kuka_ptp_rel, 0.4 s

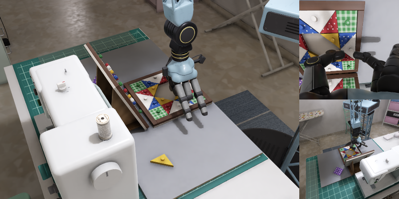R joints -35 58 1 130 -24 -7 -88, 385 265 72, -6 4 -100, -84 53 7, 21, tips 0 -24 158, 30 124 158, 0 21 160, -30 125 157. Torso joints 671. Camera 7 1019 863, 41 -60 -69, -84 -55 -2

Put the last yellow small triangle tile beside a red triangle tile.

PTP_REL {A1 -4.43, A2 0.00, A3 2.58, A4 -0.08, A5 17.78, A6 -2.10, A7 17.62}
GRIP(21.4)
